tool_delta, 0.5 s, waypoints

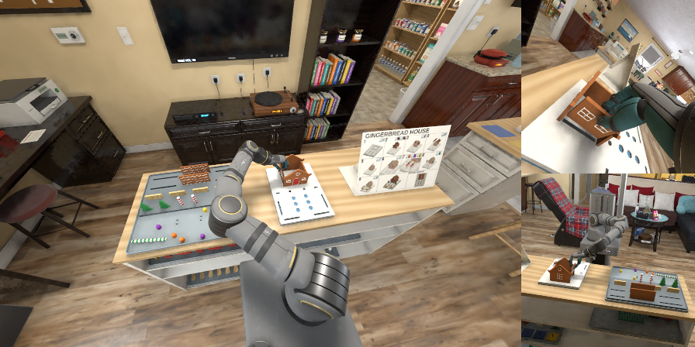R 99 611 559, 25 96 12, 96 -26 10, 2, tips 13 31 105, 20 45 106, 6 46 105. Base. Camera 1554, 0 76 65, 100 0 0

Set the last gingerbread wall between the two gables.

R499489514494502500498t502516494i498493497m499494497 B500500500
